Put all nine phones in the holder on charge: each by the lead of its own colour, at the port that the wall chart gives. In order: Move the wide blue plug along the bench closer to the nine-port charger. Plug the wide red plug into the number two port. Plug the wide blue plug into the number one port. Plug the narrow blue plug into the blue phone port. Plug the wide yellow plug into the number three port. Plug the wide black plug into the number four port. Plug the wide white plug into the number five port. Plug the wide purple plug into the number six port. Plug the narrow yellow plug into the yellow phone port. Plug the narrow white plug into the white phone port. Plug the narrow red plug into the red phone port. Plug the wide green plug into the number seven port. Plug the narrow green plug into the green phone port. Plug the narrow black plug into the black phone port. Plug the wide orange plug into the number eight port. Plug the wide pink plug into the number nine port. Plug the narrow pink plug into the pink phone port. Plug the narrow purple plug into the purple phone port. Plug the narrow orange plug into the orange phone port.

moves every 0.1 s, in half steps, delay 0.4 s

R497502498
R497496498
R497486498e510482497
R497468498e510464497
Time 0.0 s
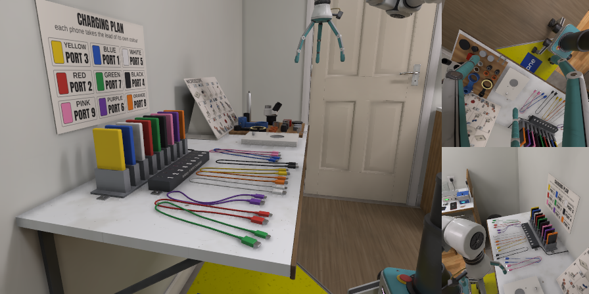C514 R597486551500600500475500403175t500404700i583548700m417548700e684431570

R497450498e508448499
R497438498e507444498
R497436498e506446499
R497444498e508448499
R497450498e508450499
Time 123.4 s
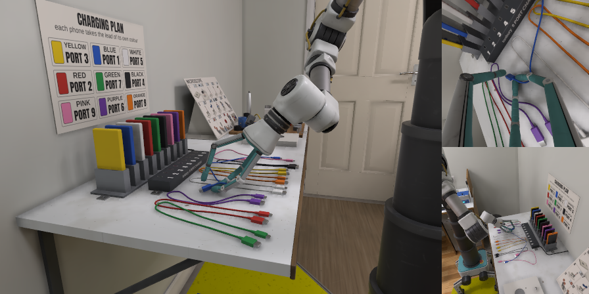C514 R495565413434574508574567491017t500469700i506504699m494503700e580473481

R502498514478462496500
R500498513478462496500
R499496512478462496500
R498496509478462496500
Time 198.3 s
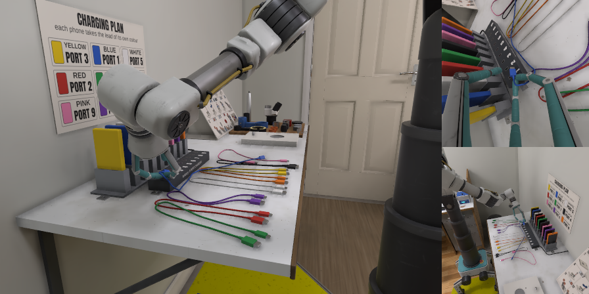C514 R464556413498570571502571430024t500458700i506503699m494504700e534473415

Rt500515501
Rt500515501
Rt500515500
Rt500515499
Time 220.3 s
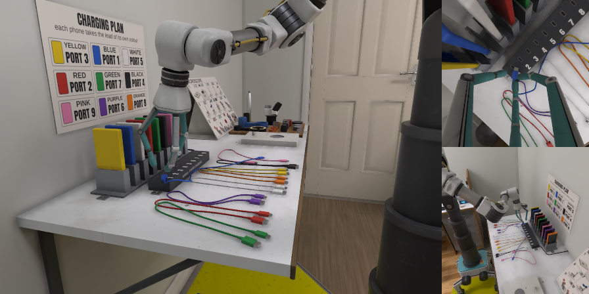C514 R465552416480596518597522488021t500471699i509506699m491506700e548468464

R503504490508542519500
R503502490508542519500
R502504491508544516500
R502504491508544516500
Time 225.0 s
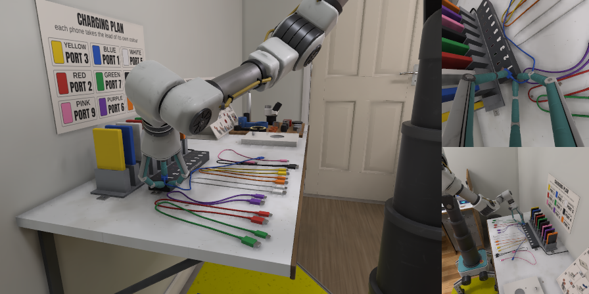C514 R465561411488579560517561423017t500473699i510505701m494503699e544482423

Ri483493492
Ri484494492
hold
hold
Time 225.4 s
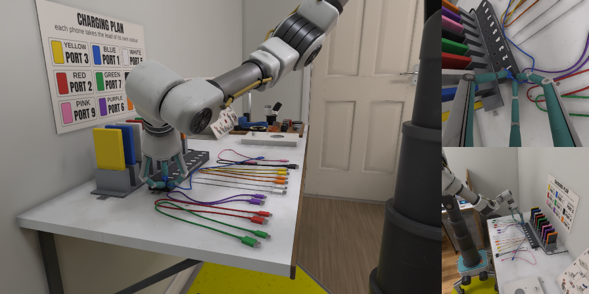C514 R466561410488579560517561423015t500473699i507504701m494503699e545482423

Ri483493492
Ri482493492
R500498500503498502500i481492491
R504500498506498505500t500500501i480491491
R504500495518498506500i480490491
R501498496527500508500i481489491
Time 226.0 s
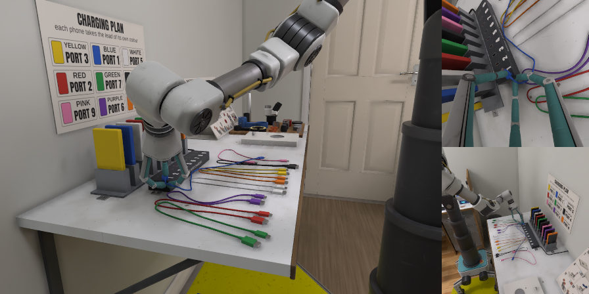C514 R466561411488579560517561423015t500473699i507504700m494503699e545482423

R498496496522500507500t500501499i483489492
R501498498512500504500i506504503
Ri515509508
Ri515509507
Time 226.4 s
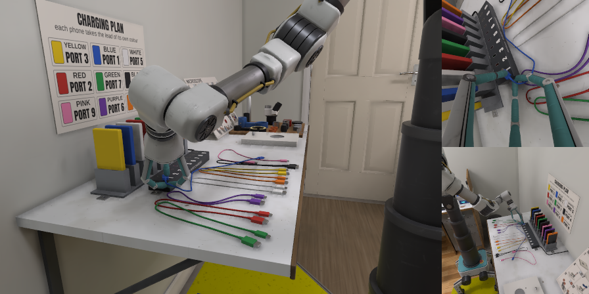C514 R466561410486573566516568428017t500473700i493496694m490505700e544482419

hold
Ri503504501
Ri505506502
Rt500506500i507509503
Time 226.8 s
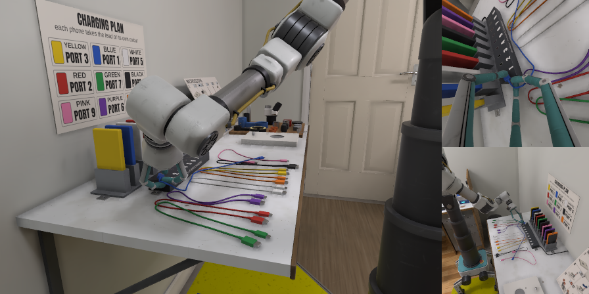C514 R466560410485569570514572432012t500474699i502500698m493505700e544482416

Ri508509504
Ri505504503
Ri498497499
Ri495494497
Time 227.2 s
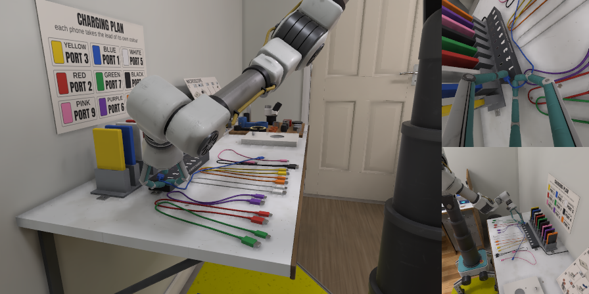C514 R466560410485570570515572432014t500475699i507506700m494504699e544482416

Ri495494497
Ri497497499
Ri496497499
Ri494495499
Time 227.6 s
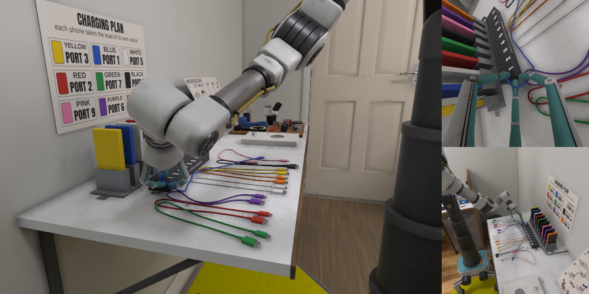C514 R466560410485570570515572432012t500480699i508506701m494503699e544482416

Ri493494498
Ri491493497
Ri490492495
Ri490492494
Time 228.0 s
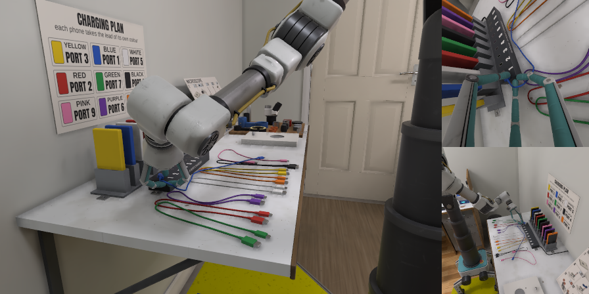C514 R466560410485570570515572432011t500480699i507504701m494503699e544482416

Ri489492493
hold
Ri489493494
Ri489494495
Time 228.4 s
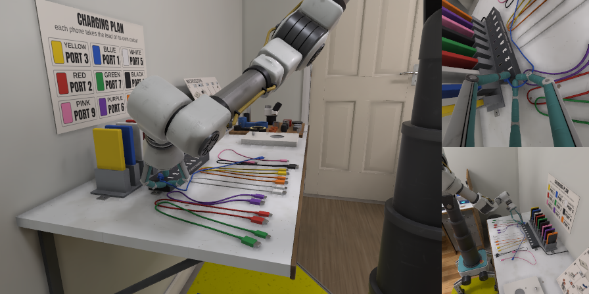C514 R466560410485570570515572432010t500480699i506503700m494503699e544482416

Rt500496500i489495497
Rt500494500i489496498
Ri489496499
Ri489497499
Ri490498498
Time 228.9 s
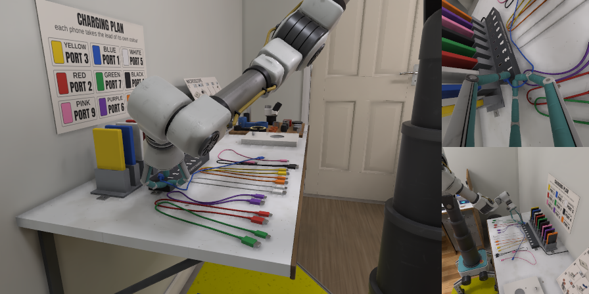C514 R466560410485570570515572432010t500479699i505502698m494503699e544482416

Ri490499496
R498502506i490500494
Ri492502495
Ri492502495
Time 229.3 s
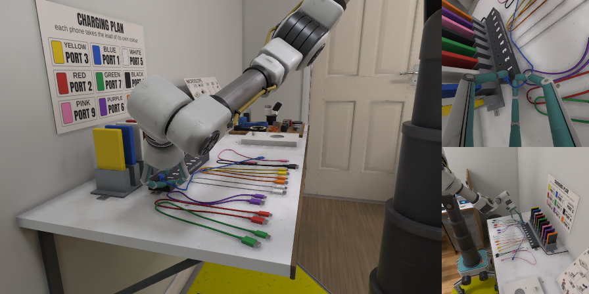C514 R466560410485570570515572432013t500474699i505502701m494503699e544482416

Ri498500499
Ri503499501
Ri504499502
Ri503499502
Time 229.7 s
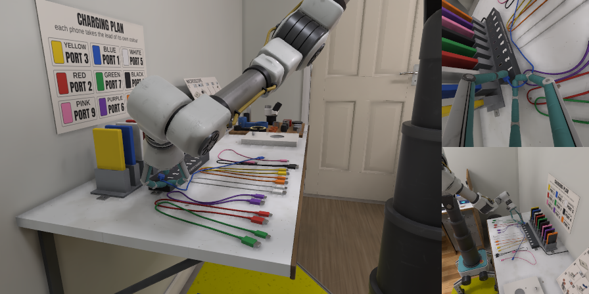C514 R466560410485570570514572432014t500474699i501504697m491503700e544482416

hold
hold
Ri501500501
Ri501499501
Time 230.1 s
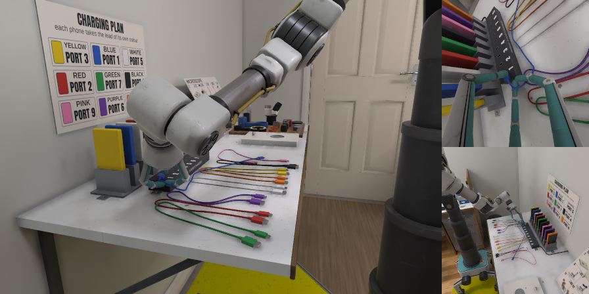C514 R466560410485570570515572432014t500474699i505503699m493503700e544482416

R498502503496510499500
R493504502488520499500i502499501
R488502503488520499500
R488502503491512498500i502500500m501500500
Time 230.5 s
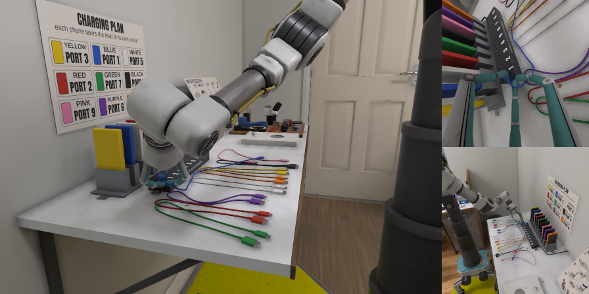C514 R466560410485570570515572432014t500474699i505503700m493503700e544482416

R488500503493504500500
R488498503i499501499
R492498504496500499500
R496500502
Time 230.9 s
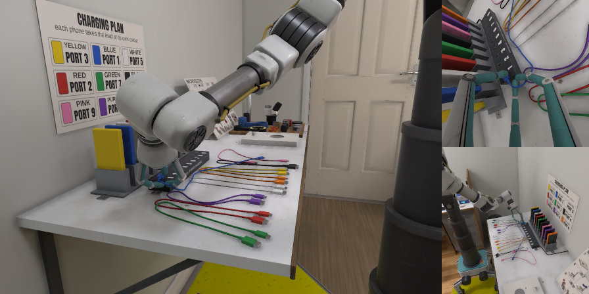C514 R464561410492573567508568427014t500474699i507503700m494503699e541479413

hold
hold
hold
R503502502
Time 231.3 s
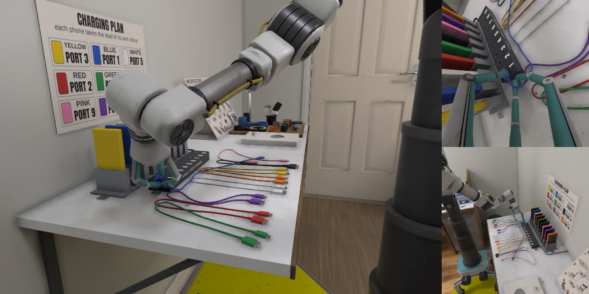C514 R462561410493575566508566425014t500474699i506503699m494503700e540478413

R503504502499502502500
R499506502499514502500
R494504501500526500500
R490502500500532500500
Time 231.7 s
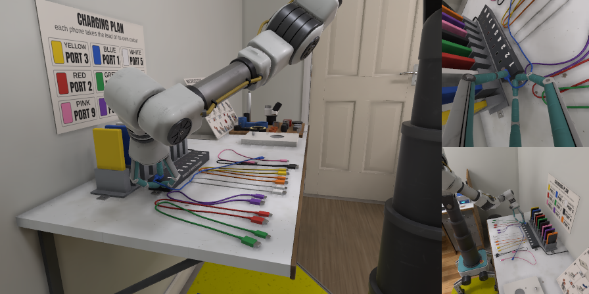C514 R462561410493575565508566425014t500474699i506503699m494503700e540478412

R499506494500528497500e460438403
R502504497498524499500e459432407
R499498502499520502500t500503500e462432427
R498492509498516503500t500508500
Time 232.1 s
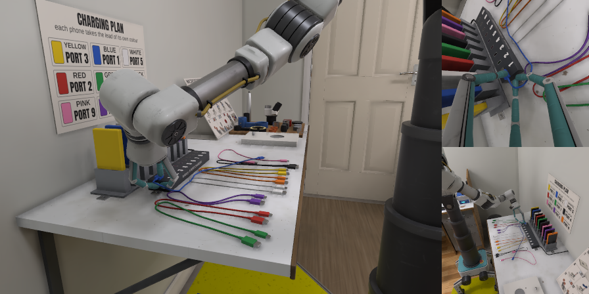C514 R461562410499575566501566425014t500473699i506503699m494504700e537474404

R500492510t500512499
R507496508497504500500t500513498
Rt500511497e496492492
Rt500508497
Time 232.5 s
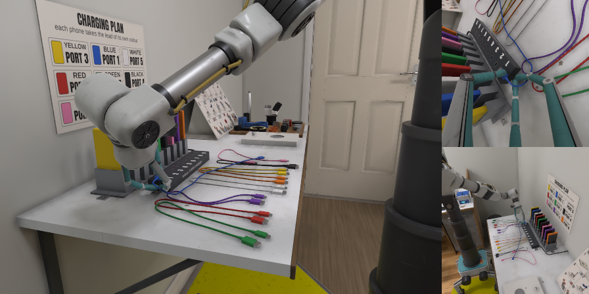C514 R460562410509575566490566426015t500471700i506503699m494503700e531464392

Rt500505497
Rt500501498
Rt500498500
Rt500495502
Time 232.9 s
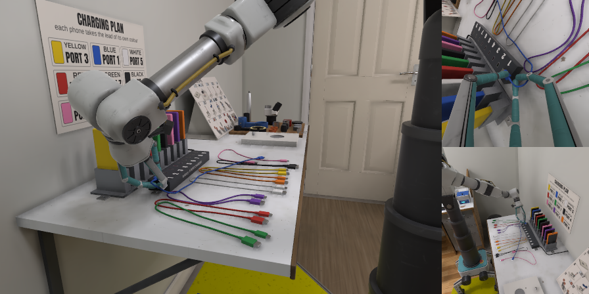C514 R460561410510575565488566426012t500477699i506503699m494504700e530462391

Rt500494503m489506500
Rt500495503
Rt500499502m491505500
Rt500504500
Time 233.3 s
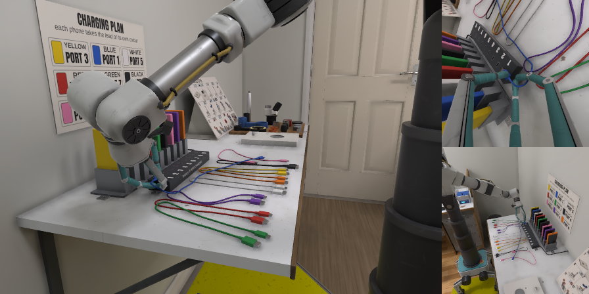C514 R460562410510575565488566426014t500474699i506503699m494503700e529462391

Rt500509498
Rt500512496
Rt500512495
Rt500511495
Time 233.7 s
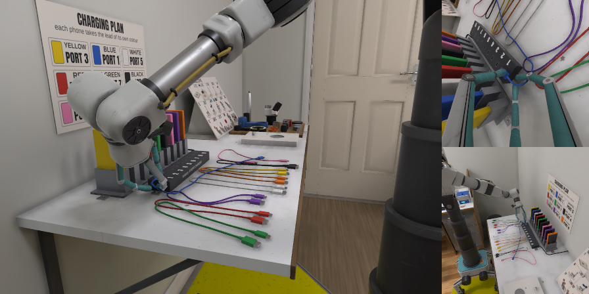C514 R460562410510575565489566426024t500471701i506503699m483510700e529463392

Rt500508496
Rt500504499
Rt500499502
Rt500496504
Rt500496504
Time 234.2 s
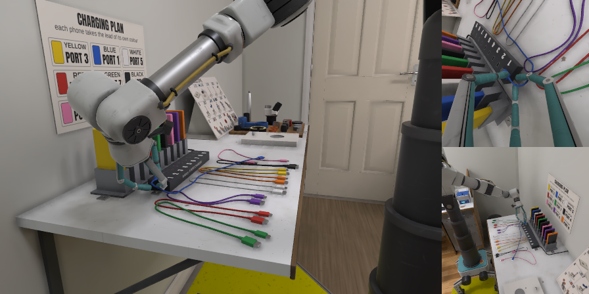C514 R460561410510575565489566426020t500478697i506503699m483510700e529462392

Rt500495504
hold
Rt500500499
Rt500505496
